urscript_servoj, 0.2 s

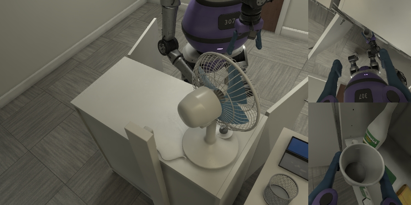R joints 1 11 -30 76 -33 -20 -129, 516 -146 558, 83 16 -53, 18 -98 0, 87. L joints 105 -1 -91 69 -76 94 -109, 492 -63 1017, 0 0 -100, 0 -100 0, 100. Torso joints 177. Camera 1214 -428 1617, -66 -1 -75, 12 98 -13
servoj([0.0252, 0.1875, -0.5290, 1.3206, -0.5808, -0.3559, -2.2519]) # right
rq_move(34) # right
servoj([1.8303, -0.0244, -1.5864, 1.2027, -1.3206, 1.6431, -1.9052]) # left
rq_move(0) # left
set_torso([0.177])

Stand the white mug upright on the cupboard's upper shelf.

servoj([0.0320, 0.1356, -0.3881, 1.2803, -0.6396, -0.3790, -2.2234]) # right
rq_move(97) # right
servoj([1.8306, -0.0237, -1.5863, 1.2040, -1.3207, 1.6428, -1.9046]) # left
